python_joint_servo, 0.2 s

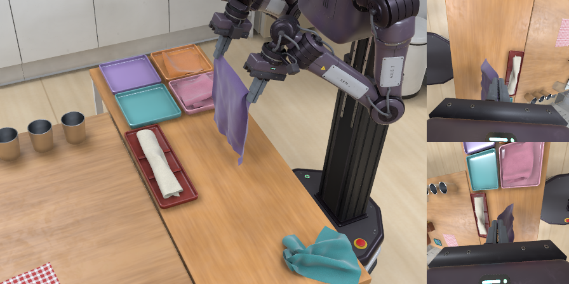R joints -7 13 -26 141 -5 -110 -56, 371 -117 268, 36 0 -93, -93 1 -36, 2. L joints -9 7 -23 140 -25 -110 -44, 372 101 265, 39 2 -92, 92 -1 39, 2. Torso joints 791. Base. Camera 1067 1300 1339, -33 -67 -67, -91 42 3
right.servo_j([-0.127, 0.234, -0.452, 2.463, -0.088, -1.917, -0.977])
right.gripper.move(0.002)
left.servo_j([-0.157, 0.116, -0.409, 2.437, -0.431, -1.913, -0.767])
left.gripper.move(0.002)
torso.move(0.791)
base.move(0.000, 0.000, 0.000)

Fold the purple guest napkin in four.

right.servo_j([-0.163, 0.266, -0.440, 2.456, -0.089, -1.851, -0.969])
right.gripper.move(0.000)
left.servo_j([-0.176, 0.134, -0.406, 2.414, -0.431, -1.856, -0.750])
left.gripper.move(0.003)
